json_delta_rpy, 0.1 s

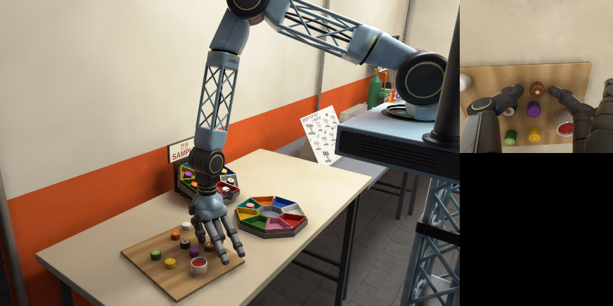R 504 348 37, -3 1 -100, -98 21 3, 48, tips 0 -36 176, 30 125 157, 0 34 178, -30 125 157. Camera -190 1100 717, 59 -73 -34, -77 -64 1

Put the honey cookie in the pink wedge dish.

{"arm": {"position": {"x": -1.1, "y": 1.1, "z": -0.1}, "grip": 0.32}}
